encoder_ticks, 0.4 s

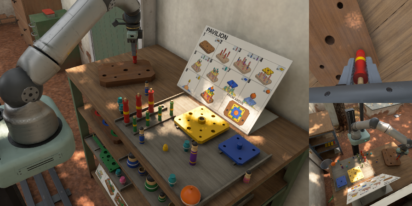R joints -14 56 31 67 -28 64 -97, 606 334 956, 0 0 -100, 60 80 0, 21. Torso joints 571. Base. Camera -2 -743 1533, 46 67 -59, 83 -56 0
1883,2687,2400,2809,1724,2776,949,21,571,0,0,2048

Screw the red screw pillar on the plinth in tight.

1840,2667,2308,2809,1809,2760,1344,16,572,0,0,2048
